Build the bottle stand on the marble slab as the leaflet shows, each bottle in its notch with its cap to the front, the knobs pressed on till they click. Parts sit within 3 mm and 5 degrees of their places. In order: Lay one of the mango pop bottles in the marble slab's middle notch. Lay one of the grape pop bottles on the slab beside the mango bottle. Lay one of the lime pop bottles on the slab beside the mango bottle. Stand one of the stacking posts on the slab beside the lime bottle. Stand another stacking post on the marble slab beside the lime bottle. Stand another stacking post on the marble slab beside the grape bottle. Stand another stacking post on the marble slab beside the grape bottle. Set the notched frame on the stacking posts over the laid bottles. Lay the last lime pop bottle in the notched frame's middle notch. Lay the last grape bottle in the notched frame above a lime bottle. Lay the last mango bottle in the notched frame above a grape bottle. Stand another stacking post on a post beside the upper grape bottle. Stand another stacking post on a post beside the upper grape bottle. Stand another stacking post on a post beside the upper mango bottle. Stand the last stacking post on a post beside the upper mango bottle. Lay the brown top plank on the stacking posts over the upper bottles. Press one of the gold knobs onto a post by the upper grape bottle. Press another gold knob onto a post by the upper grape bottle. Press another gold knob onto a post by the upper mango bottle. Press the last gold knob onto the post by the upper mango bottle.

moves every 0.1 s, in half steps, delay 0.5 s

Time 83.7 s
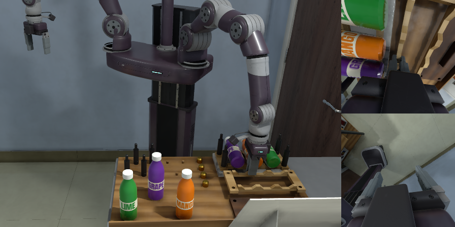C526 R353612626500600500411500546094e404508625 L577677495499600501506501400011e562556520

L496400539
L492408558
L492424579502498501500
L492442592
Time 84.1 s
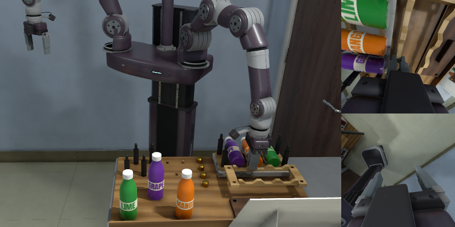C526 R353612626500600500411500546094e404508625 L577670496499600501506501400011e561551522

L491462596
L490484593
L493516569
L498544541
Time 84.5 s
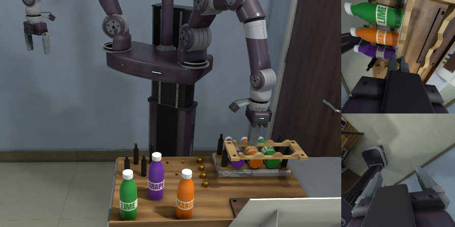C526 R353612626500600500411500546094e404508625 L575649505500600500506500400011e557532532

L500548519
L501536503
L500518500
hold
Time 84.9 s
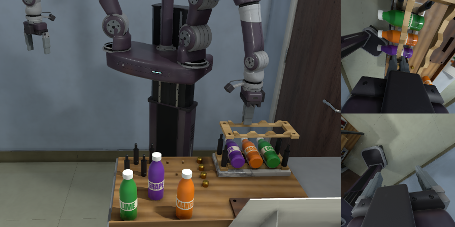C526 R353612626500600500411500546094e404508625 L573642525499600500507500400011e554521546

L499498502
hold
hold
hold
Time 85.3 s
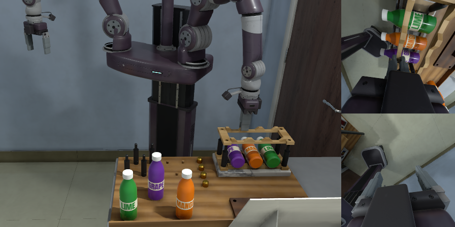C526 R353612626500600500411500546094e404508625 L573652528499600501507502400011e559527544

L501500498
L501500498
hold
hold
hold
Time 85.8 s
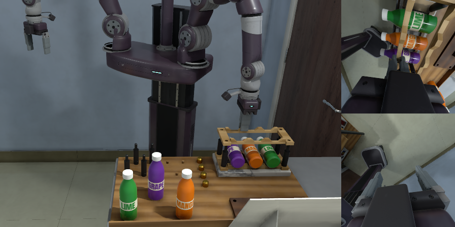C526 R353612626500600500411500546094e404508625 L573652528499600501507501400011e559527544

L503500499
L504502499500502500500
L502504501
L500508500
L500510500
L500510500
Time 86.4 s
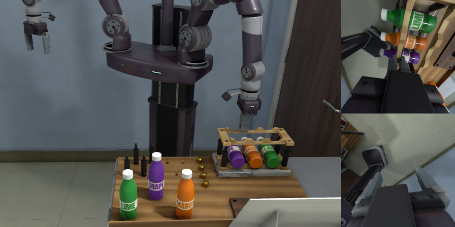C526 R353612626500600500411500546094e404508625 L573652528499600501507501400011e559527544

L500510500
L500510500
L499510502
L501510503
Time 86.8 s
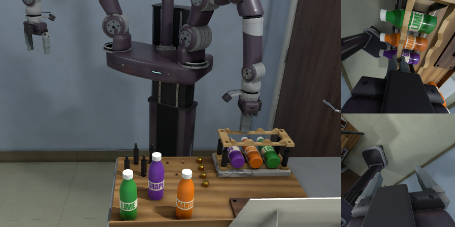C526 R353612626500600500411500546094e404508625 L573653528499600501506501400011e560529543

L502508501
L500508500
L500510500
L500510500500500500514
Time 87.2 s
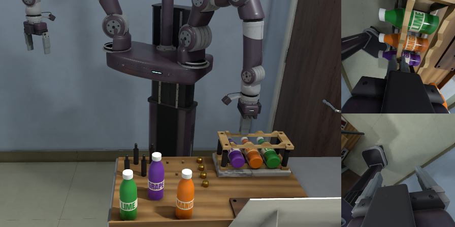C526 R353612626500600500411500546094e404508625 L573656528499600501506501400011e561531542

L500504500500500500513
L500500500
hold
hold
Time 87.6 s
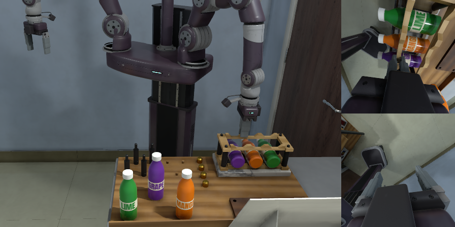C526 R353612626500600500411500546094e404508625 L573658528499600501506501400011e562533541

hold
hold
L500476500
L498452499496496499500
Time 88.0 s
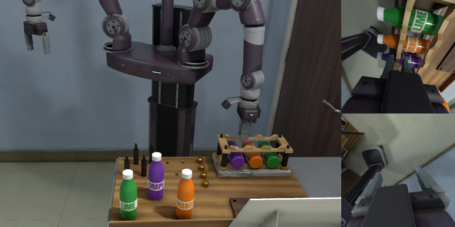C526 R353612626500600500411500546094e404508625 L573660528499600501506502400024e562534540

L483440488489480495500
L463440476481466492500
L433458458475462494500
L409480442470458495500
L397492434468458496500
L391494433466458500500
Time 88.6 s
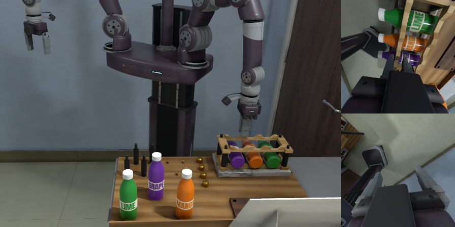C526 R353612626500600500411500546094e404508625 L573655528499600500507500400024e560529542

L391492433465458506500e425516512
L393492433464458510500e430512489
Re497500501 L391492433465460512500e429512472
L389492432464462516540e426516475
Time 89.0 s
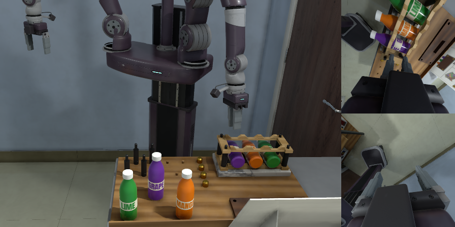C526 R353612626500600500411500546094e404508625 L560646519509598484534482408024e544523548

L387492431463462518540
L389492434464462520530
L390492436465464525500
L392492437464464527500
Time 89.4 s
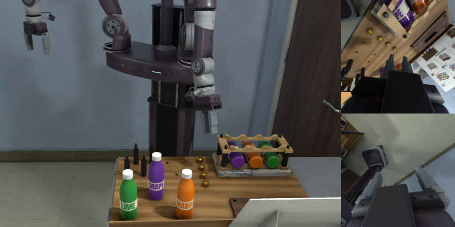C526 R353612626500600500411500546094e404508625 L537645505518592464561461431024e526526548

L392492437464464527500
L392492437466466529500
L394492438467468532500
L399496441469470532500
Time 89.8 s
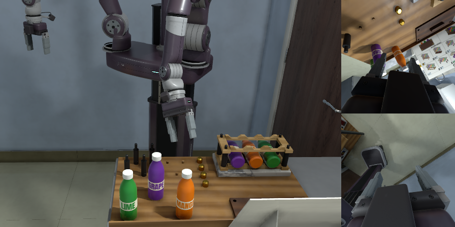C526 R352612626500600500411500546094e404508625 L513643490522582447581454464066e509530542

L417514451472472531500
L440530465474476530500
L469534480480482523500
L492532493487488515500
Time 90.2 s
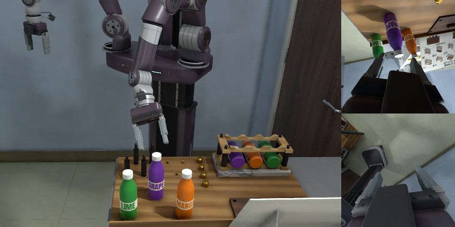C526 R352612626500600500411500546094e404508625 L489642475525570433594466500072e494539540

L500520500493496508500
L502506501497500503500
hold
hold
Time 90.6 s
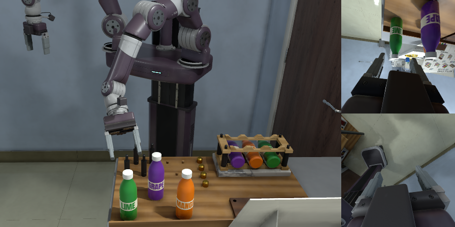C526 R352612626500600500411500546094e404508625 L471645464527560425596490526072e483553537

L509514486
L513532471
L517548459
L519556452
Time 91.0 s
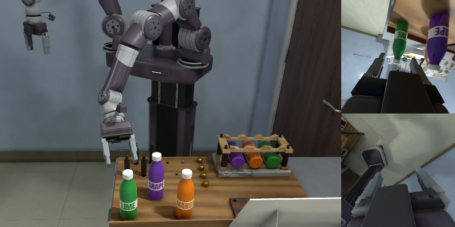C526 R352612626500600500411500546094e404508625 L469650463527557423595499532072e482559537

L519556453499502502500
L517550459
L514538469
L509526478
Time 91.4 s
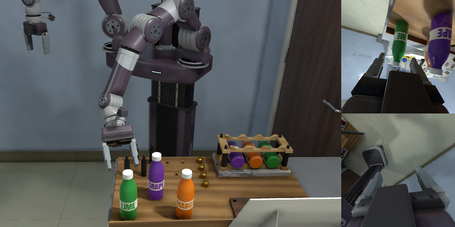C526 R352612626500600500411500546094e404508625 L470653460527557423595498532072e482563534

L505512489
L503504497
hold
L502498501500500500460
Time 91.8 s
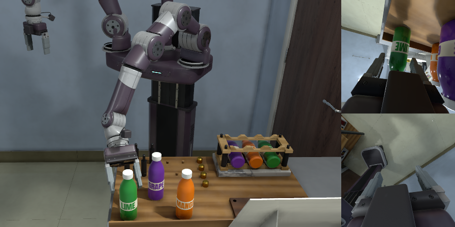C526 R352612626500600500411500546094e404508625 L474666450527558423595499532072e484576527

L502498501500500500460
L502498501500500500460
L504498501500500500490
L504498501500500500490
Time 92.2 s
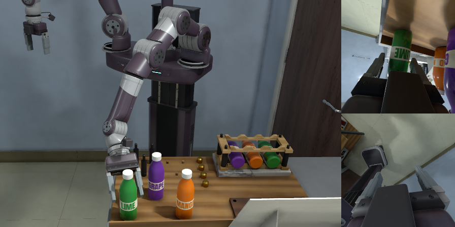C526 R352612626500600500411500546094e404508625 L475670447527558423595499532072e485580526

L502498501500500500490
hold
hold
hold
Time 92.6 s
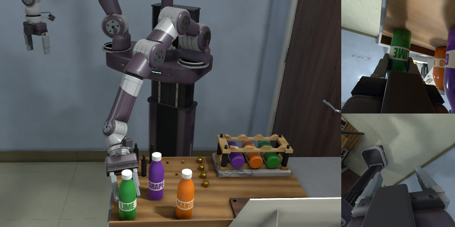C526 R352612626500600500411500546094e404508625 L475669447527557423595499532051e485580525

hold
hold
hold
L503498503
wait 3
L504478501
L504460501
L502462501
L503474503
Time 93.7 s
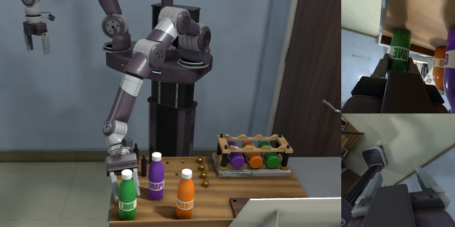C526 R352612626500600500411500546094e404508625 L475669447527557423595499532051e485580526

L502484501
hold
hold
hold
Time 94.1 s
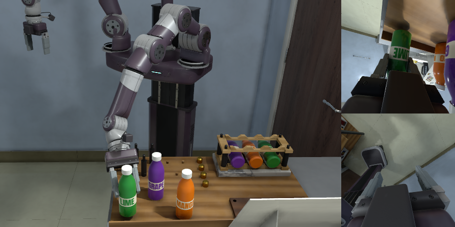C526 R352612626500600500411500546094e404508625 L475666447526558423595499531051e485576526

L504480501500510492500
L503462503500520479500
L505444504502532467500
L508432507505544458500
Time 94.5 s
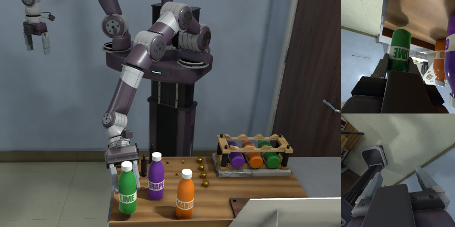C526 R352612626500600500411500546094e404508625 L475662447527558423595499532051e485574526

L516430509505548449500
L523434513505548445500
L530442518506546445500
L537450522509546444500
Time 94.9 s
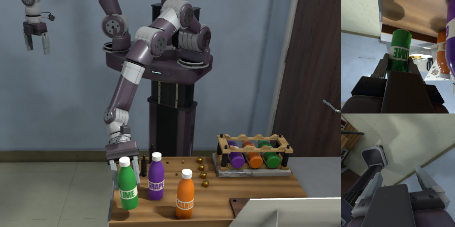C526 R352612626500600500411500546094e404508625 L475657447524556420597488521051e486570527

L544458528509546444500
L548466534509546444500
L557476539510544442500
L566484544511544443500
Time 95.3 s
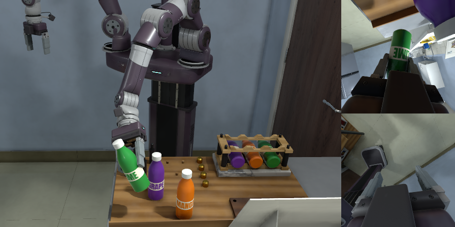C526 R352612626500600500411500546094e404508625 L478643450514552416586452484051e491556530

L576496551515544444500
L585504556518544443500
L594508563520544443500
L599512566521544446500
